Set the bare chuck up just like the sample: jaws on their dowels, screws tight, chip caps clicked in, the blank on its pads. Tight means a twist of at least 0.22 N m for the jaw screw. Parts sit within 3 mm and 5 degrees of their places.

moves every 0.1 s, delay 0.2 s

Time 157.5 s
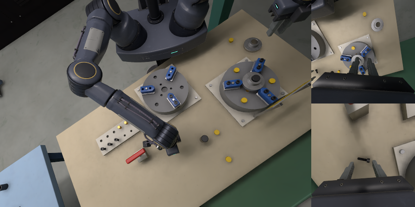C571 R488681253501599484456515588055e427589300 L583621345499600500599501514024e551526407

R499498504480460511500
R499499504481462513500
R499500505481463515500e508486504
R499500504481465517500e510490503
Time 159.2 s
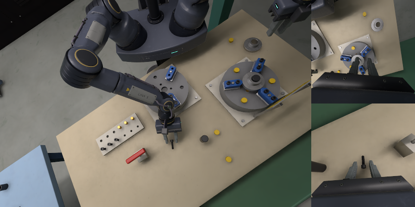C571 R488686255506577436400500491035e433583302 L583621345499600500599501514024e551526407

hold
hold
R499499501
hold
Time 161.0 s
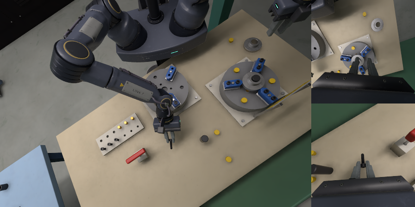C571 R486673256508577436401514504015e426573305 L583621345499600500599501514024e552526406

R461468506507534464500
R460470506508534464500
R460472506509534464500
R458481506510533466500e444499528
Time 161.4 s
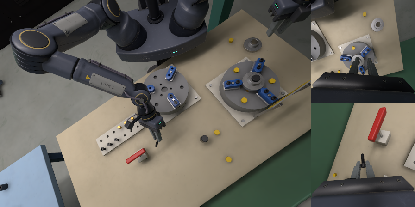C571 R470659258517576438433555549015e401566313 L583621345499600500599501514024e552526406

R455491507512533466500
R453502507513533465500
R454510507513532465500
R454515506514532466500
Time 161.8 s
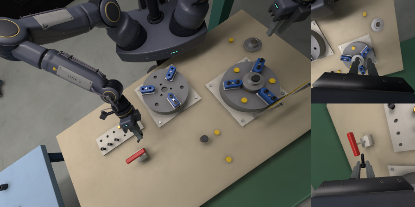C571 R452655261526576440496563578015e378568326 L583621345499600500599501514024e552526406

R454515507515532467500
R454516507516532467500
R457519507516531468500
R471527504514525474500
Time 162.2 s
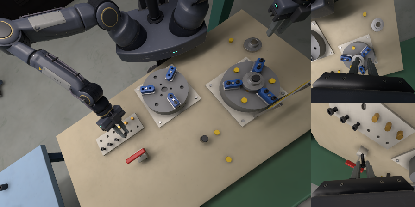C571 R433661263536573442558532575015e359578340 L583621345499600500599501514024e552526406

R485533502511519481500
R495531501506510490500
R498521501
R500510502
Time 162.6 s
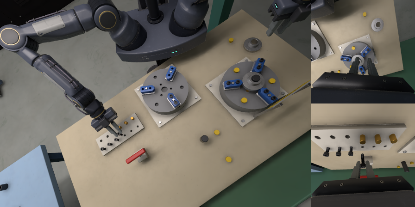C571 R425674264541571443581500558015e352593345 L583621345500600500599500514024e552526406

hold
R501499501
hold
hold
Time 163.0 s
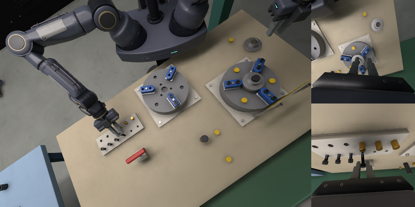C571 R425676264540571443581500558015e351597346 L583621345500600500599500514024e552526406

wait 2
R501500501
R501502501
R500503501
R500504501
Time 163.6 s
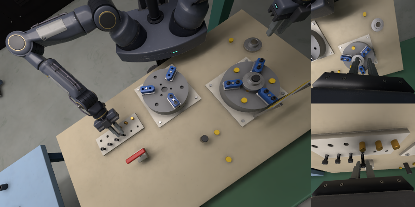C571 R425677264541571443581500558015e351598345 L583621345500600500599500514024e552526406

R500504501
R500504501
R500505501
R499506501
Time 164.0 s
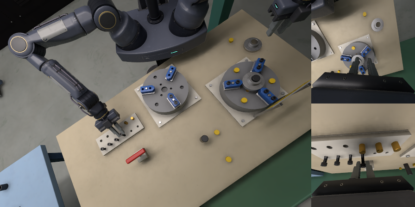C571 R425678264541571443581500558015e351600346 L583621345500600500599500514024e552526406

R499504501500500500500
R499504501
R499504501
R499503501
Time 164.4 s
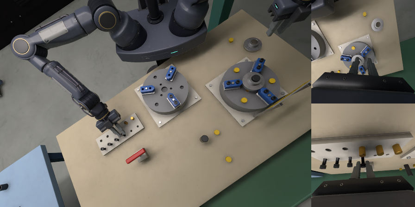C571 R425681264541571443581500558015e351602345 L583621345500600500599500514024e552526406

hold
hold
R500499501500500500500
hold
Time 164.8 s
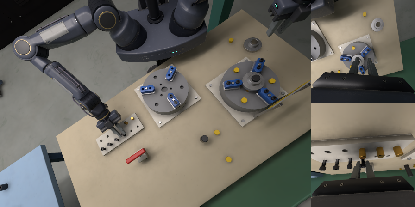C571 R425681264541571443581500558015e351603346 L583621345500600500599500514024e552526406

hold
hold
R500499501500500500510
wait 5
R500497501
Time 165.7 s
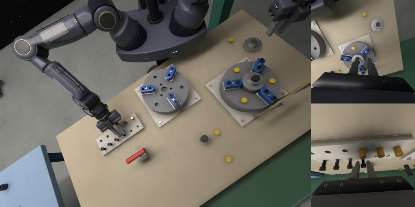C571 R425681264541571443581500558025e351603346 L583621345500600500599500514024e552526406

R500490501
R501484501502499503500
R501484501506495510500
R500488500510491516500e533438469
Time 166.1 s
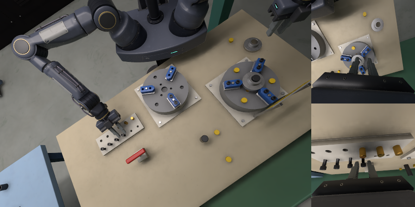C571 R425679264541571443581500558025e352598345 L583621345500600500599500514024e552526406

R500491499512488519500e531458473
R501495501515486520500e527478475
R501497502518484521500e526492473
R501498502522480524500
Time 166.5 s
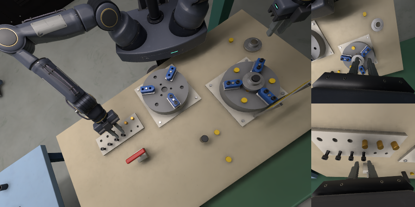C571 R425675264530586459572508569025e363579333 L583621344500600500599500514024e552526406

R501501502523479523509
R502507502519483517500
R500513502513489510500
R499515502
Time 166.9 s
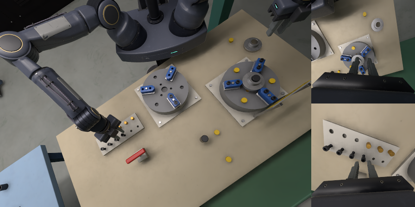C571 R425675264506599492548504588025e376581320 L583621345500600500599500514024e552526406

R499512502
R500506501
hold
hold
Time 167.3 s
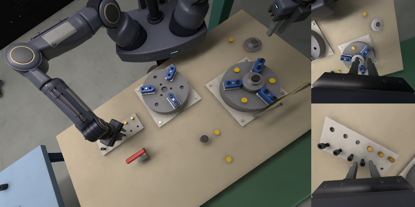C571 R425680264501600500542499591034e379585317 L583621345500600500599500514024e551526407

hold
hold
hold
R500499501500500500466
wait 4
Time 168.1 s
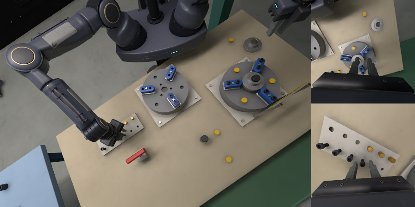C571 R425680264501600500542500591032e379585317 L583621345500600500599500514024e552526407

hold
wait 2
R500495501
R500484501500498500500e498495503
R503473505500490501500e498488506
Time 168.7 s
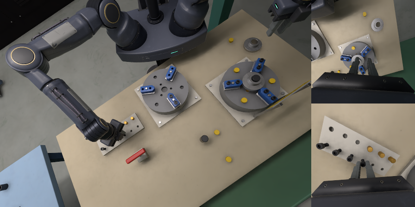C571 R425680264501600500542500591015e379584317 L583621345500600500599500514024e551526407

R512466514500475500500e498482508
R522467525499461500500e499481508
R529474534499454500500e501484506
R534480540500451500500e503488504
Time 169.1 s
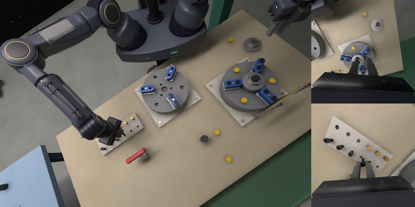C571 R428669268500600500519500598015e378578320 L583621345500600500599500514024e552526406

R536482541500451500500e506491501
R536482541500451500500e506493499
R536482542500450500500e509494496
R535483541500451500500e512495494
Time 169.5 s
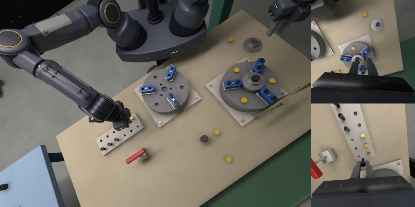C571 R443661284500600499451501587015e380573321 L583621345500600500599500514024e551526407

R535483541500452500500e515496492
R536482542500451500500e518498490
R535482541501451500500e521500487
R535484541501451500500e525502485
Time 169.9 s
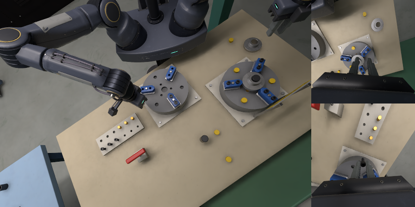C571 R458654301500600499406500534015e386571318 L583621345500600500599500514024e552526406

R535486542501451500500e530503483
R536489543501451500500e536505482
R537489542501451499500e541506483
R534493539501454499500e542509484
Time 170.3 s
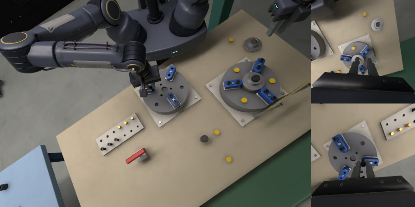C571 R471648315499600500404499472015e395571313 L583621345500600500599500514024e552526406

R529502535500456499500e541513485
R520512526500465499500e533516488
R510517513500479500500
R502515504500491500500
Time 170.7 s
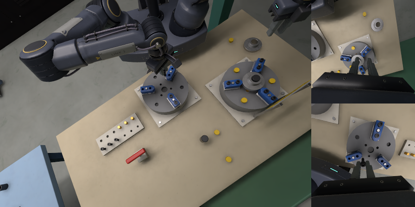C571 R485646331499600500443500418015e412575306 L583621345500600500599500514024e552526406

R499509501
hold
hold
hold
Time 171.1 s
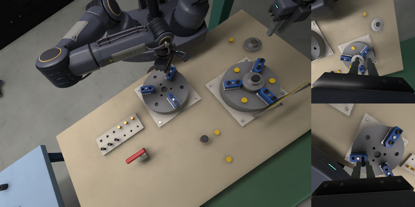C571 R488652335499600500461500408015e418579304 L583621345499600500599501514024e552526406

hold
R499500500
R499501501
R499503501
R499505501
R499505501
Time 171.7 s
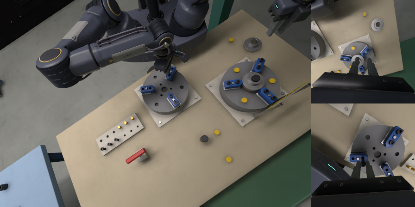C571 R488653335499600500460500408015e418579303 L583621345499600500599501514024e552526406

R499505501
R499505501
R499505501
R499505501
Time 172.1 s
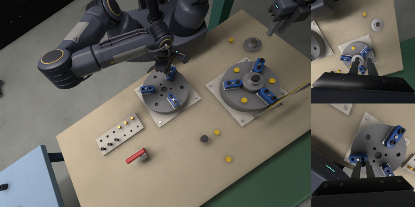C571 R488655335499600500460500408015e418581303 L583621345499600500599501514024e552526406

R499505500
R500504501
R500504501
R499505501
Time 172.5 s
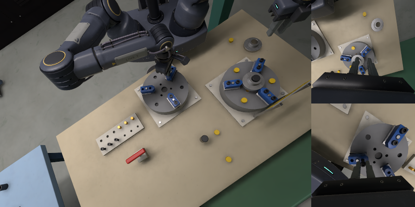C571 R488657335499600500460500408015e418582303 L583621345499600500599501514024e552526406

R499505501
R499505501
R499505501
R499505501
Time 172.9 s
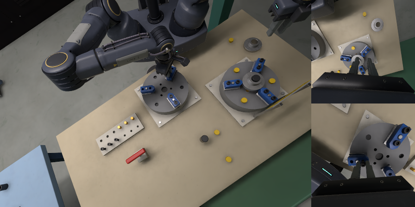C571 R488660335499600500460500408015e419583302 L583621345499600500599501514024e552526406

R499504501
hold
hold
R499502500500525500500e500501500
R499502500500550500500
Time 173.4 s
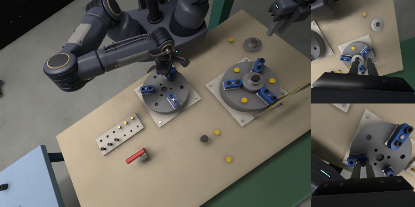C571 R488661335499600500460500408015e419583302 L583621345499600500599501514024e552526406

R499502500500562500500e500493502
R499502500500563501500
R499502500500562501500e501491502
R498502500500563501500
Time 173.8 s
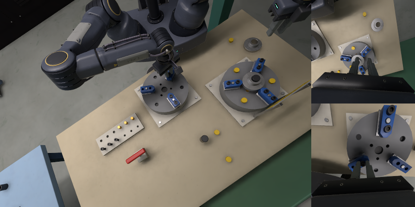C571 R488661335500600500412500453015e419580303 L583621345499600500599501514024e552526406

R498501500500563501500e502490504
R498501500500563501500
R498501500500563501500e503489504
R498501500500564501500
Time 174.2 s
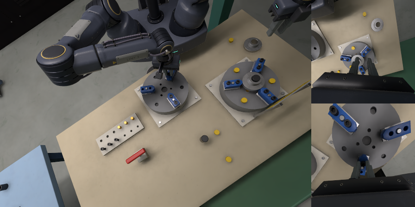C571 R488661335501600501408500538015e420576305 L583621345499600500599501514024e552526406

R498501500500562501500e505488505
R497501500500562502500
R497501500500564502500e505487506
R497501500500563501500
